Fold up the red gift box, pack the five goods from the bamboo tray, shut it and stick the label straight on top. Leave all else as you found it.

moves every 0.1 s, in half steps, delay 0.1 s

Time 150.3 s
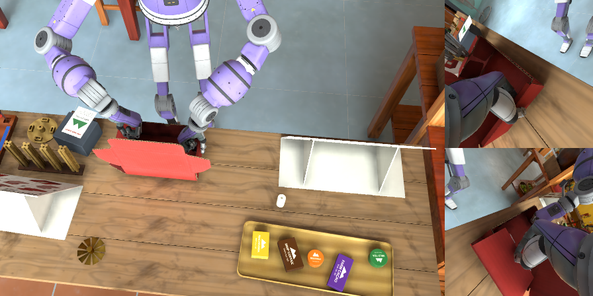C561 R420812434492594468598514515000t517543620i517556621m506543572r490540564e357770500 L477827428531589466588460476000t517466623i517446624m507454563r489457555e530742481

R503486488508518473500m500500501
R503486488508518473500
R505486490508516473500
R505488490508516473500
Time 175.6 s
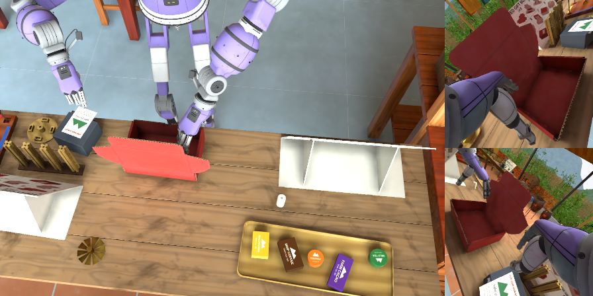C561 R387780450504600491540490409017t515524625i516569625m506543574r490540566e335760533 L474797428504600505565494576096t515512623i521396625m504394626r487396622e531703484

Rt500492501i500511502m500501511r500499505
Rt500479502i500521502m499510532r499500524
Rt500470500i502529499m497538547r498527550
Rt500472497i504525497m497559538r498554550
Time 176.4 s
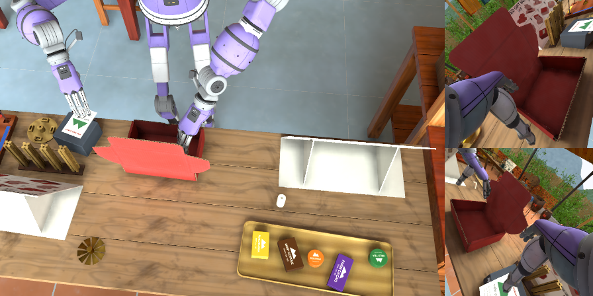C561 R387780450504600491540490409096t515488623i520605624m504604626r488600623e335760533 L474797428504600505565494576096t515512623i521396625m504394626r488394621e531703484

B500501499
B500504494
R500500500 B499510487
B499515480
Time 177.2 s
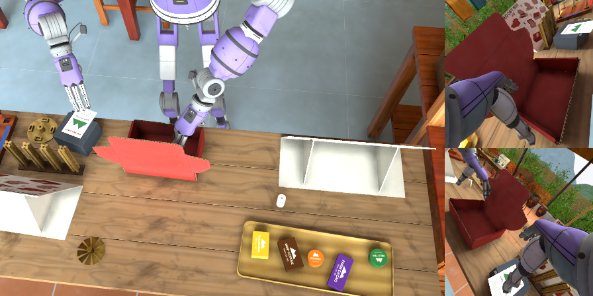C561 R387780458503600491531490405096t515488623i521604625m504606625r488606621e342760544 L471797427505600504572494569096t515512623i521396625m504394626r488394621e533703479

B499533456
B499535454
B499535453
B499537450
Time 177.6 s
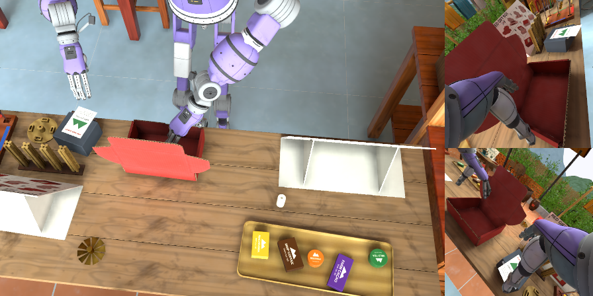C561 R387780469502600490518490402096t515488623i521604625m504606625r488606621e354760560 L467797427505600504580494559096t515512623i521396625m504394626r488394621e535703470

B499536452
B499535452
B499533456
B498530460
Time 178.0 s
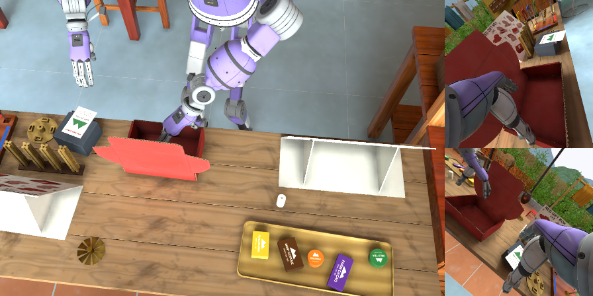C561 R390780481500600490503490401096t515488623i521604625m504606625r488606621e371760576 L463797427506600503588494546096t515512623i521396625m504394626r488394621e536703459

B498527464
B499524467
B499520474
B499515480
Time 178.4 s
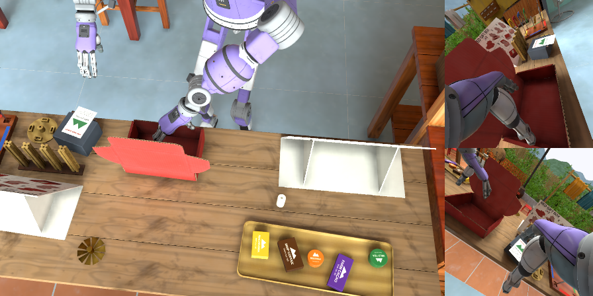C561 R393780489499600490492490401096t515488623i521604625m504606625r488606621e385760586 L460797428506600502593494537096t515512623i521396625m504394626r488394621e536703452

B500510486
B500505493
B500503497
B499504496
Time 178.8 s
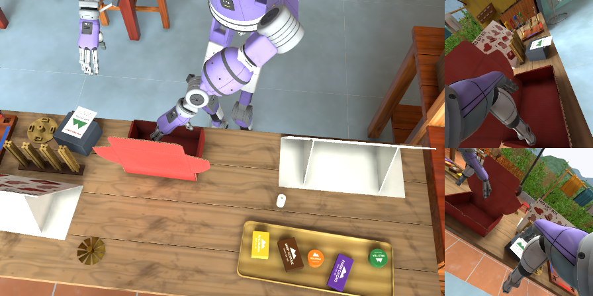C561 R394780491499600490489490401096t515488623i521604625m504606625r488606621e391760590 L458797428506600502594494533096t515512623i521396625m504394626r488394621e536703449

B499509491
B499514485
B499519481
B499523477
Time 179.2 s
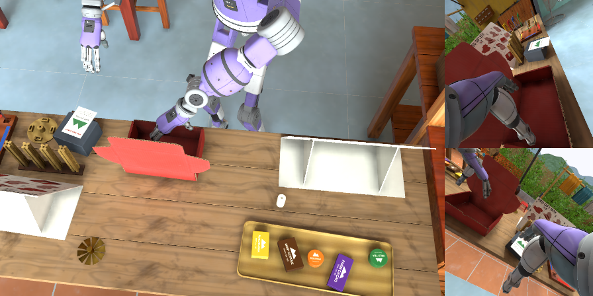C561 R396780494499600490486490402096t515488623i521604625m504606625r488606621e395760591 L458797429506600502595494530096t515512623i521396625m504394626r488394621e536703447

B499526473
B498529470
B498532468
B498534466
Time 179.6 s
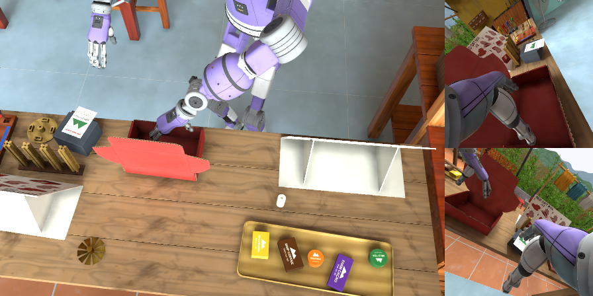C561 R402780498498600490477490403096t515488623i521604625m504606625r488606621e409760596 L458797428506600501597494522096t515512623i521396625m504394626r488394621e538703440

B499536464
B499537462
B499536462
B498537462
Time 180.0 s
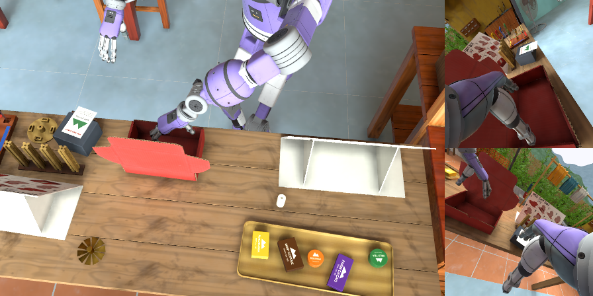C561 R411780504497600491467490406096t515488623i521604625m504606625r488606621e428760600 L459797428506600501599494511096t515512623i521396625m504394626r488394621e539703431

B498537463
B498534465
B499533466
B499530468
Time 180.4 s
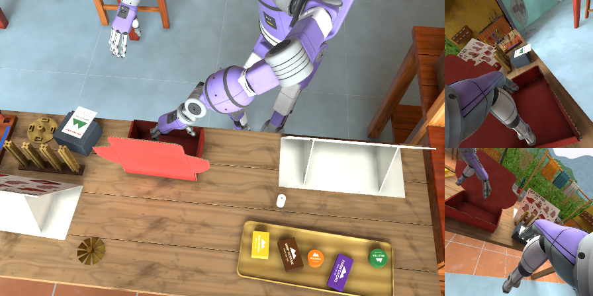C561 R420780508496600491456490411096t515488623i521604625m504606625r488606621e448760602 L459797428506600500600494500096t515512623i521396625m504394626r488394621e539703422

B499527472
B498524475
B498520480
B499516484
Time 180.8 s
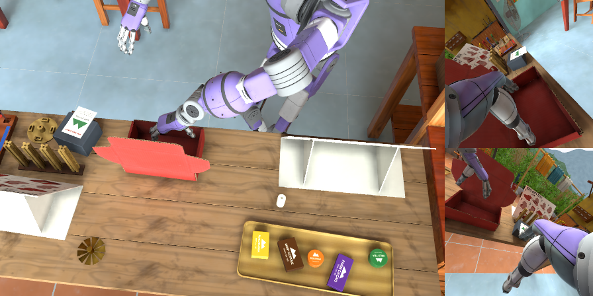C561 R427780511495600492449490414096t515488623i521604625m504606625r488606621e463760602 L459797427506600500599494492096t515512623i521396625m504394626r488394621e538703414

B500512488
B500507493
hold
hold
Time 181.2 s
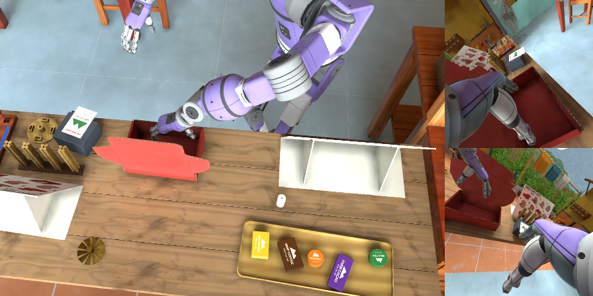C561 R429780511495600492447490416096t515488623i521604625m504606625r488606621e470760601 L459798427506600499599494489096t515512623i521396625m504394626r488394621e538703411

hold
E512500
E538500
E567500
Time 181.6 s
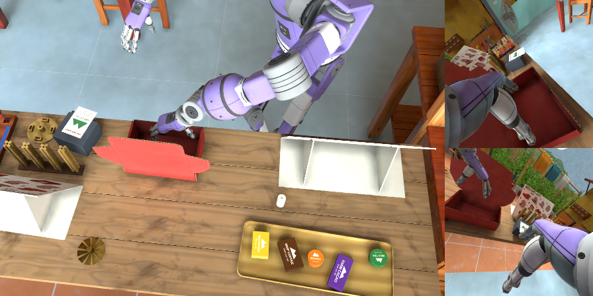C561 R429780512495600492447490416096t515488623i521604625m504606625r488606621e470760601 L459797427506600499599494489096t515512623i521396625m504394626r488394621e538703411

E584500
E580500
E556500
hold
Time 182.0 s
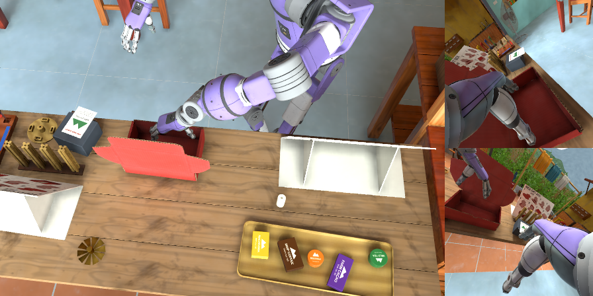C561 R429780512495600492447490416096t515488623i521604625m504606625r488606621e470760601 L459797427506600499599494489096t515512623i521396625m504394626r488394621e538703411

hold
hold
hold
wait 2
L513502498498486501500t500498501i500502501m500502500r500503500e503492501
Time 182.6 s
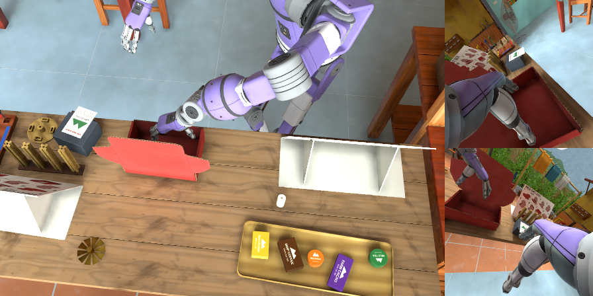C561 R429780512495600492447490416096t515488623i521604625m504606625r488606621e470760601 L459797427506600499599494489096t515512623i521396625m504394626r488394621e538703411

L525504496498472501500t500496501m500501500r500504500e516496492
L529504496497468504500t500487503i500508502m500504500r500503500e534518474
Re499500498 L533506494497464504500t500497501i500501500m500499500e545544461
L540506491496454505500t500491502i500504501m500502500e555562458
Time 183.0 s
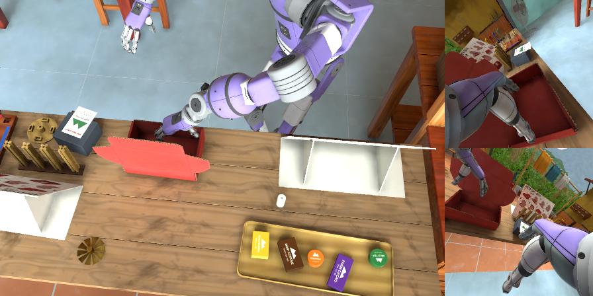C561 R429780512495600492447490416096t515488623i521604625m504606625r488606621e470761601 L464798427506600499600494505095t515508624i521399626m504396626r488397622e542704408

L552512487496442505500t500505499i500496499e554574461
L554510486494436505500
L555512490494438505500
L552504491492438506500
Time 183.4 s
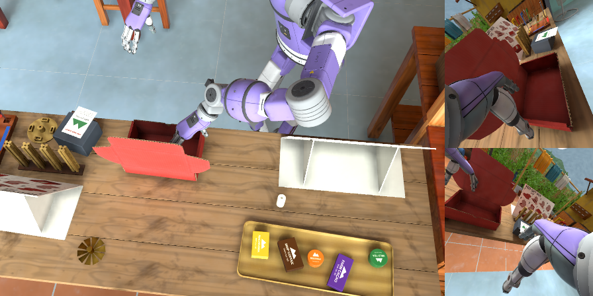C561 R430780512495600492447491416096t515488623i521604625m504606625r488606621e470761601 L474801424503600497589499545093t515506625i521399626m504397626r488397622e552717401

L556512491493438504500
L557512489495436503500e487518502
L555510485496436505500e485516506
L550512483495438503500e483520506
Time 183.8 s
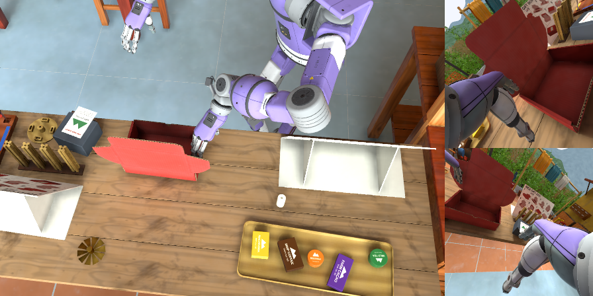C561 R429780512495600492447490416096t515488623i521604625m504606625r488606621e470761601 L486802421500600493559506581096t515509624i521398625m504397626r488397622e552722400

L546512481495436503500e483524506
L546514476495436503500e487526505
L545512470495440503500e496522502
L549510459498452501500
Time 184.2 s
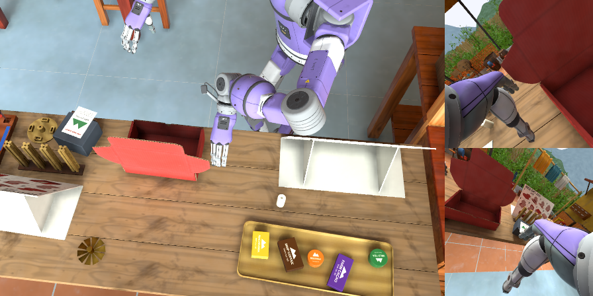C561 R429780512495600492447490416096t515488623i521604625m504606625r488606621e470760601 L496804417499599489514511598096t515509624i521398625m504397626r488397622e550727401

L551508442503466501500
L554512425504484500500
L553510405507496501500e593484479
L546508393509500500500e596480485
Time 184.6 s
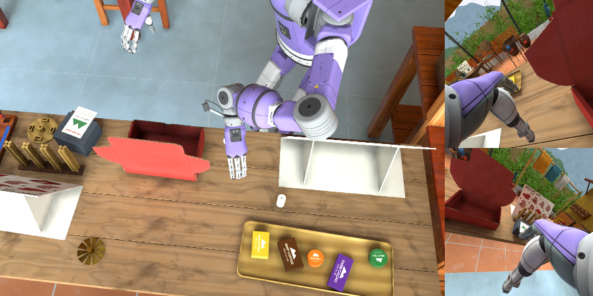C561 R429780512495600492447490416096t515488623i521604625m504606625r488606621e470760601 L507806405501600490488510599096t515509624i521398625m504397626r488397622e560729398

L538504390509500500500e584488493
L532502387510500502500e573492498
L534504383510502502500e564496501
L546508380505510502500e565500505
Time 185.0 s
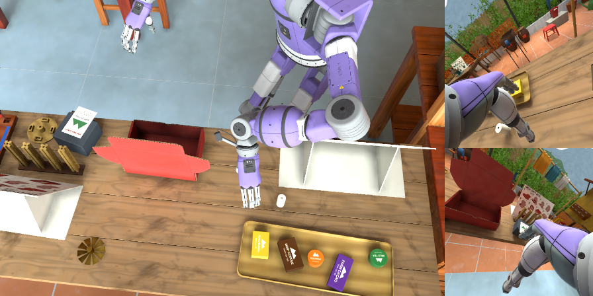C561 R429780512495600492447490416096t515488623i521604625m504606625r488606621e470760601 L516807381501600498487502599096t515509624i521398625m504397626r488397622e579726396

L556516377503520501500e564504507
L562526380500528500500e559514510
L560528397498530501500e550520510
L536516443498518501500
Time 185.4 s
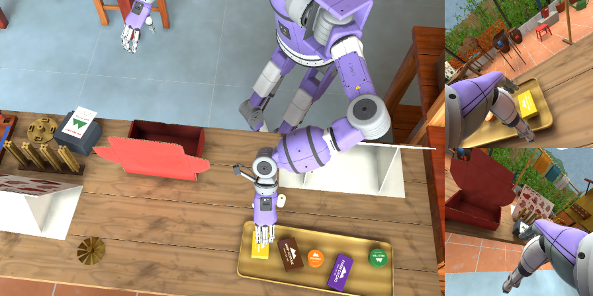C561 R429780512495600492447490416096t515488623i521604625m504606625r488606621e470760601 L527811355500600502501498600096t515509624i521398625m504397626r488397622e592728397

hold
L498498501
hold
hold
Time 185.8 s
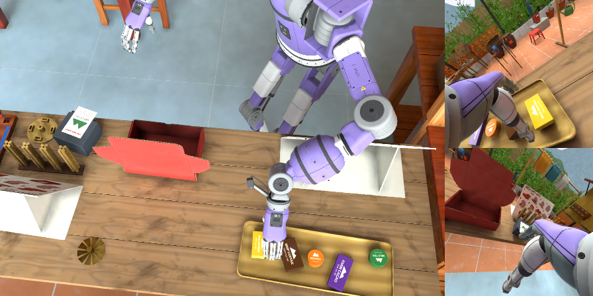C561 R429780512495600492447490416096t515488623i521604625m504606625r488606621e470760601 L532813347500600501509499600096t515509624i521398625m504397626r488397622e595729398

hold
L498502501
L496502502
hold
hold
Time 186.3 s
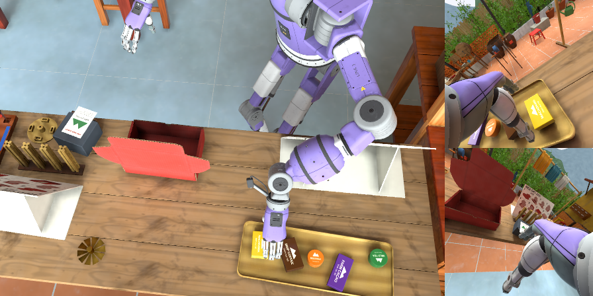C561 R429780512495600492447490416096t515488623i521604625m504606625r488606621e470760601 L532813347500600501509499600096t515509624i521398625m504397626r488397622e595729398

L497506499
L482528500
L467550501
L470556502
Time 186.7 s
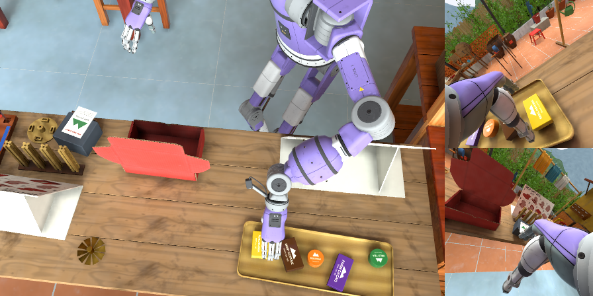C561 R430780512495600492447490416096t515488623i521604625m504606625r488606621e470760601 L530815347500600501509499600096t515509624i521398625m504397626r488397622e592730397

L480550501
L494548501
L500542500
L502524499
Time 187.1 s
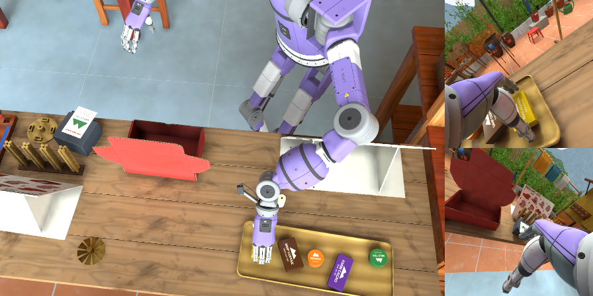C561 R429780512495600492447490416096t515488623i521604625m504606625r488606621e470760601 L525827348500600501509499600096t515509624i521398625m504397626r488397622e584736397

hold
hold
hold
L500500500
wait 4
L499500498t500494500i500506500m500504499r500506500
Lt500489500i500511500m500510499r500511500
